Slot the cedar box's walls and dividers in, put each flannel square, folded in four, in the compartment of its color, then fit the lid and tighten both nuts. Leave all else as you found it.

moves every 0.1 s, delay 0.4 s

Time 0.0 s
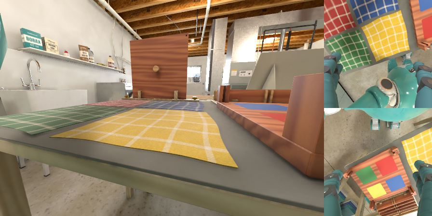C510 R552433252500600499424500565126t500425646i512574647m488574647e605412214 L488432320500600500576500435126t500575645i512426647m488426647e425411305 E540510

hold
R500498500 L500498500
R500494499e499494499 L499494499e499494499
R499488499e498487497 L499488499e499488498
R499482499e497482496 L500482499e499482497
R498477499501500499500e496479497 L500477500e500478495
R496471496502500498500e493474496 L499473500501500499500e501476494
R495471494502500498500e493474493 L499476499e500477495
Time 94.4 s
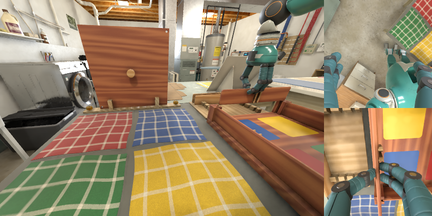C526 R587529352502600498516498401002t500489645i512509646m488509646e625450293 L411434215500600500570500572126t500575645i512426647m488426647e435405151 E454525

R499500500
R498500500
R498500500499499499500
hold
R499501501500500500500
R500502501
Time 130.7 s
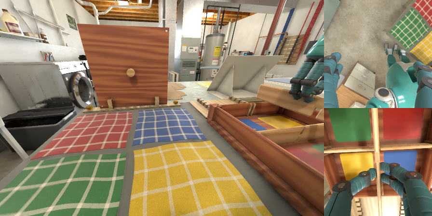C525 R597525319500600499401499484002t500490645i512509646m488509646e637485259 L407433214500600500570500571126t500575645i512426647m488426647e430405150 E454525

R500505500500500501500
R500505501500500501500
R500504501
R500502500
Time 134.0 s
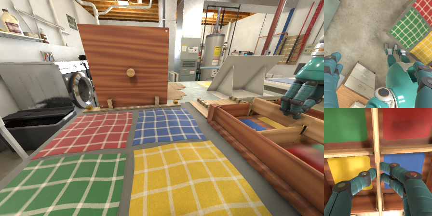C525 R596539319497600499401497484002t500490645i512509646m488509646e636491256 L407433214500600500570500571126t500575645i512426647m488426647e430405150 E454525

R500505500
R499505500i500481490
R499505500
R499505500
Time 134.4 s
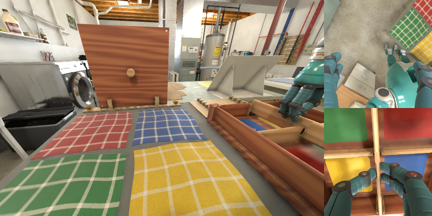C525 R596541319497600499401497484002t500490645i512509646m488509646e636492256 L407433214500600500570500571126t500575645i512426647m488426647e430405150 E454525

R500506500
R500505500
R501504500
R501503500
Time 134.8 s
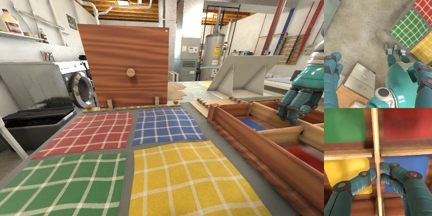C525 R596543319497600499401497484002t500490645i512509646m488509646e636493255 L407433214500600500570500571126t500575645i512426647m488426647e430405150 E454525

R500502500
R500502500
R500502500
R501502500
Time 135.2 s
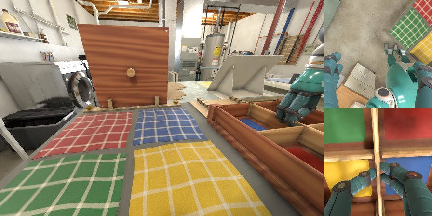C525 R596545319497600499401497484002t500490645i512509646m488509646e636494255 L407433214500600500570500571126t500575645i512426647m488426647e430405150 E454525

R500500500
hold
hold
hold
hold
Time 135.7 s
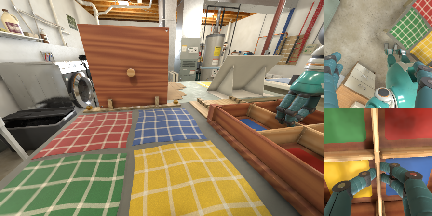C525 R600545321497600499401497483002t500490645i512509646m488509646e640494257 L411433216500600500570500572126t500575645i512426647m488426647e435405152 E454525

hold
Rt500511495i500490496m500490496
Rt500499500i500499500m500499500
Rt500499500i500501500m500501500
Rt500498500i500503500m500503500
Rt500497500i500504500m500504500
Rt500493500i500508500m500508500
Rt500493500i500506500
hold
Ri500502500
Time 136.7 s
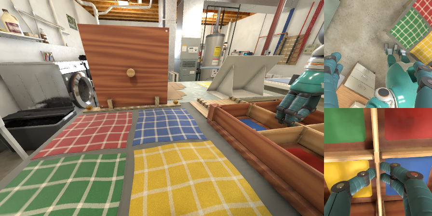C525 R600545321497600499401497483007t500487645i512512646m488512647e640494257 L411433216500600500570500572126t500575645i512426647m488426647e435405152 E454525

hold
hold
hold
R501497500
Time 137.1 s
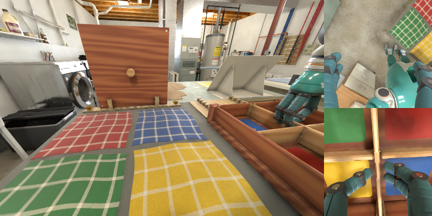C525 R596546319497600499401497484022t500480645i512518646m488519647e635494255 L407433214500600500570500571126t500575645i512426647m488426647e430405150 E454525

R500493500
R500486500
R500478500
R500471500
R500467500
R500470500
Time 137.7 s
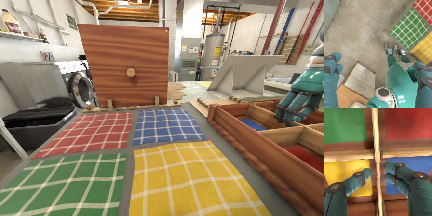C525 R596543319497600499401497484022t500480645i512519646m488519647e636493255 L407433214500600500570500571126t500575645i512426647m488426647e430405150 E454525

R500477500
R500486500
R500494500
hold
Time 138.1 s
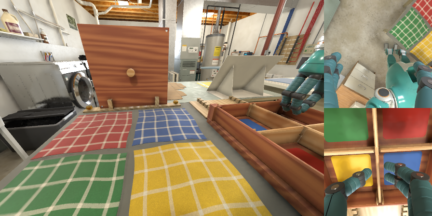C525 R596530319497600499401497484022t500480645i512519646m488519647e637488258 L407433214500600500570500571126t500575645i512426647m488426647e430405150 E454525

hold
hold
R499500501499499500500
R498500502 B500500498
